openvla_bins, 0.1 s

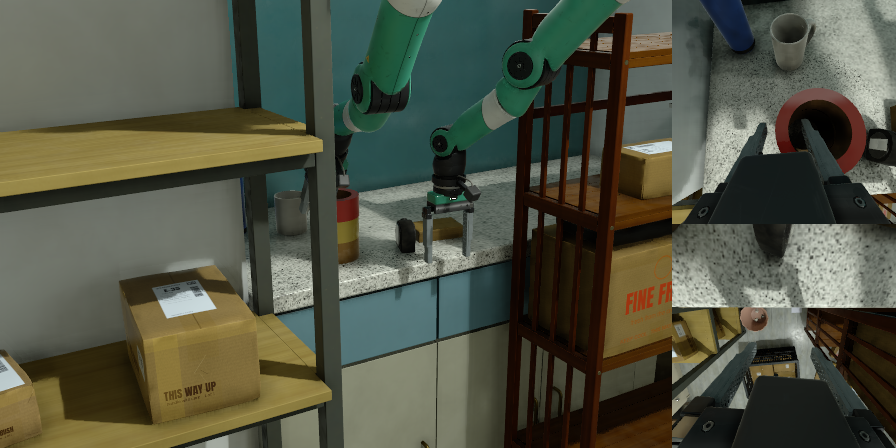R 236 63 1612, 3 95 31, 93 -14 34, 80. L -44 -41 1674, -21 68 71, 89 -17 42, 50. Base. Camera 604, -3 -95 -31

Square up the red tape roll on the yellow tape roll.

128 128 128 128 128 128 255 128 127 128 129 128 129 158 128 128 128
